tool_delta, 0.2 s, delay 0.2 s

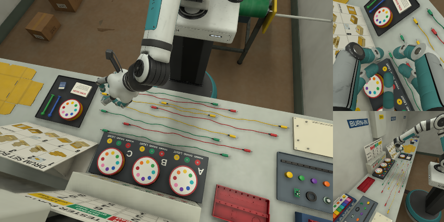R -227 523 295, -68 71 17, 69 71 -17, 35, tips 0 -26 147, 25 -8 147, 15 21 147, -15 21 146, -24 -8 147. Base. Camera 819, -5 92 39, 100 6 0

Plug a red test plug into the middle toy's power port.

R500527528500500500501t500500500i500500500m500500500r500500501l500500500 B500500500
